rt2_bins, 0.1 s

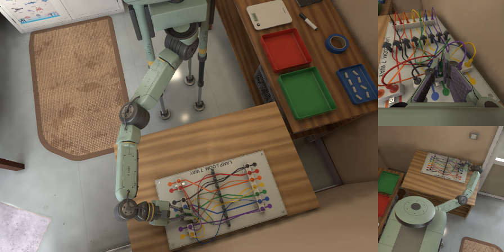R 886 -153 70, 30 82 -49, 94 -34 1, 8. Base. Camera 851 -137 1038, -31 8 -95, 26 96 0

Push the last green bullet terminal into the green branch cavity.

0 128 127 129 128 128 128 255 128 128 128
